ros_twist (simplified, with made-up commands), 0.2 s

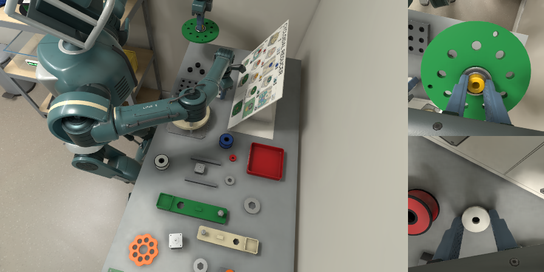R 490 101 22, -1 0 -100, 36 -93 0, 39. L 416 332 205, 0 0 -100, 33 94 -1, 23. Base. Camera 330 -622 883, 7 50 -86, 100 -8 3

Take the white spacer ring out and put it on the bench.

right_twist: {linear: {x: 0.001, y: 0.001, z: -0.045}, angular: {x: 0.00, y: 0.00, z: 0.00}}
right_gripper: {position: 0.035}
left_twist: {linear: {x: 0.000, y: 0.000, z: 0.000}, angular: {x: 0.00, y: 0.00, z: 0.00}}
left_gripper: {position: 0.014}
cmd_vel: {linear: {x: 0.000, y: 0.000}, angular: {z: 0.00}}
